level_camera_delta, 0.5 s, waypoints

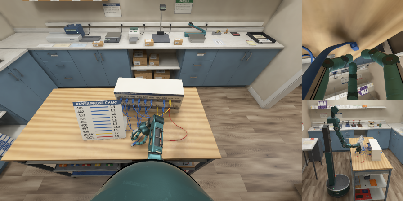R -109 785 314, -64 67 -38, -6 -54 -84, 19, tips 0 -8 152, 25 14 152, -14 8 153. Base. Head 0 50. Camera 828, 0 77 64, 100 0 0

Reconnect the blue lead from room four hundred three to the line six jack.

R492512498500494500500t500500500i500500500m500500500 B500500500
